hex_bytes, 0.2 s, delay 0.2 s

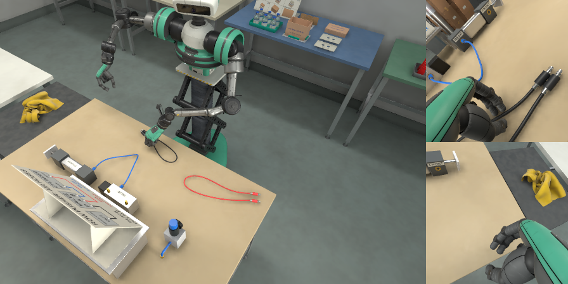R -542 979 1274, 37 90 -21, -93 34 -15, 25, tips 15 27 124, 24 67 125, 6 67 125, -10 40 66, -22 40 59. L -287 1169 1031, -4 100 5, 84 1 54, 11, tips 15 -33 124, 24 -58 126, 6 -60 125, -10 -40 66, -21 -39 60. Base. Camera 1184, 3 74 67, 100 -4 0

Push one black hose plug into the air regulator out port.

800800800800800800BDA8008008008008008008008008008008008008008008008008008007EA7FF802FFF8037E38038028297F680082E802800800800800800800800800800
